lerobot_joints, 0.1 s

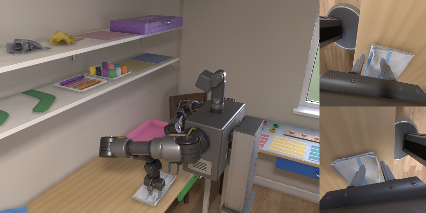R joints 72 26 -109 124 -67 -29 89, 335 -140 62, -1 14 -99, -100 -7 0, 44. L joints 82 16 -125 127 -55 -31 107, 317 114 65, 1 -14 -99, 100 7 0, 44. Torso joints 791. Base. Camera -364 1251 1152, 47 -80 -38, -86 -51 2
{"right_j1.pos": 72.1, "right_j2.pos": 26.0, "right_j3.pos": -109.0, "right_j4.pos": 124.4, "right_j5.pos": -67.4, "right_j6.pos": -28.7, "right_j7.pos": 89.4, "right_grip.pos": 40, "left_j1.pos": 81.5, "left_j2.pos": 15.5, "left_j3.pos": -124.6, "left_j4.pos": 126.9, "left_j5.pos": -55.0, "left_j6.pos": -30.8, "left_j7.pos": 107.1, "left_grip.pos": 40, "t1.pos": 790.6, "forward.pos": 0.0, "left.pos": 0.0, "turn_left.pos": 0.0}

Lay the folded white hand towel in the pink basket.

{"right_j1.pos": 71.0, "right_j2.pos": 25.9, "right_j3.pos": -109.5, "right_j4.pos": 124.1, "right_j5.pos": -67.1, "right_j6.pos": -31.4, "right_j7.pos": 89.0, "right_grip.pos": 44, "left_j1.pos": 80.6, "left_j2.pos": 14.7, "left_j3.pos": -125.1, "left_j4.pos": 126.3, "left_j5.pos": -55.3, "left_j6.pos": -33.0, "left_j7.pos": 107.3, "left_grip.pos": 44, "t1.pos": 790.6, "forward.pos": 0.0, "left.pos": 0.0, "turn_left.pos": 0.0}
